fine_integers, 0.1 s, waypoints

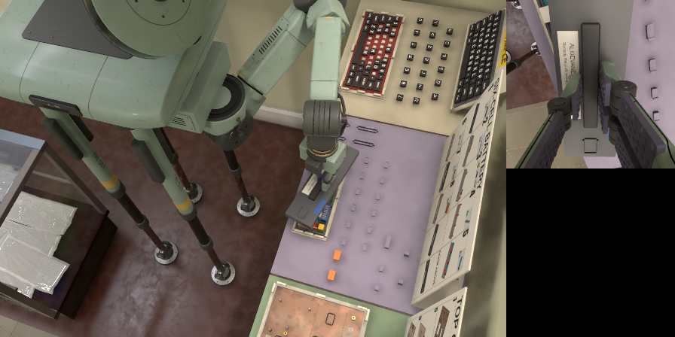R 496 -77 897, 0 0 -100, 97 -25 0, 15. Camera 654 -615 1991, -26 41 -87, 94 32 -12
49639,-7690,89664,-24850,-19204,36,1523

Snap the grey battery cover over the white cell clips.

49635,-7696,89064,-22279,-22122,-21,812
